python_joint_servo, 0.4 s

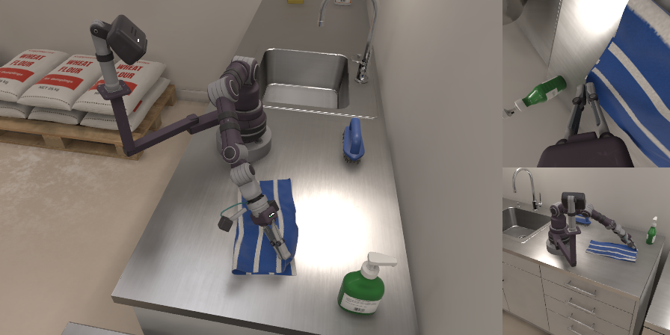R joints 51 73 31 66 -5 17 32, 405 -171 46, 67 9 -74, -72 -18 -67, 1. Camera 751 -498 705, -61 43 -66, 57 82 1
arm.servo_j([0.893, 1.271, 0.534, 1.156, -0.092, 0.299, 0.555])
arm.gripper.move(0.001)

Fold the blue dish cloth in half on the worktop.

arm.servo_j([0.799, 1.455, 0.542, 0.909, -0.105, 0.313, 0.548])
arm.gripper.move(0.000)
